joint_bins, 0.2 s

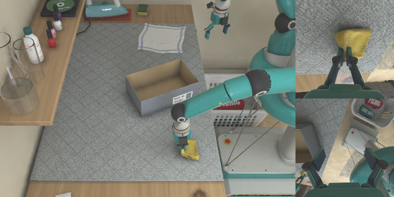R joints -8 12 122 -26 51 90, 391 -201 229, 0 0 -100, -90 -43 0, 96. L joints 15 61 61 -23 62 -87, 583 339 40, -12 -1 -99, -99 -9 12, 6. Torso joints 537. Camera 738 1081 1151, 0 -68 -74, -100 0 1

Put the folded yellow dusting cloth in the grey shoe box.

128 128 129 128 128 128 255 128 121 138 127 121 130 16 128
